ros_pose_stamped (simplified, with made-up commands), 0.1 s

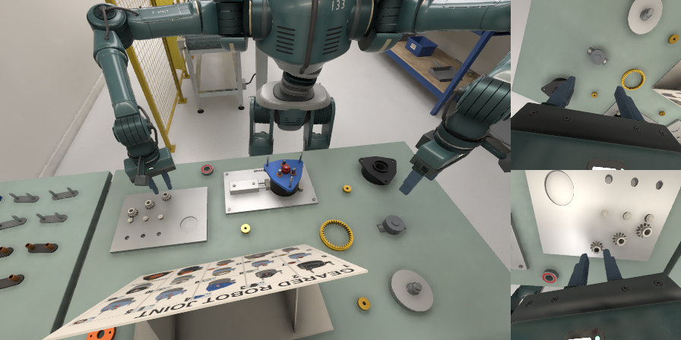R 437 -408 67, 1 0 -100, 46 -89 1, 27. L 490 234 186, -1 1 -100, 50 -86 -1, 73. Base. Camera 825 -118 605, -65 -3 -76, -4 100 -1
right_pose: {position: {x: 0.4371, y: -0.4077, z: 0.0669}, orientation: {x: 0.971, y: 0.238, z: 0.004, w: 0.002}}
right_gripper: {position: 0.0272}
left_pose: {position: {x: 0.4896, y: 0.2338, z: 0.1864}, orientation: {x: -0.965, y: -0.262, z: 0.003, w: 0.004}}
left_gripper: {position: 0.0730}
base: {forward: 0.0000, left: 0.0000, turn_left: 0.000}

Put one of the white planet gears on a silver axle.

right_pose: {position: {x: 0.4379, y: -0.4083, z: 0.0499}, orientation: {x: 0.971, y: 0.239, z: 0.005, w: 0.002}}
left_pose: {position: {x: 0.4897, y: 0.2338, z: 0.1862}, orientation: {x: -0.965, y: -0.262, z: 0.003, w: 0.005}}
base: {forward: -0.0001, left: -0.0001, turn_left: 0.000}
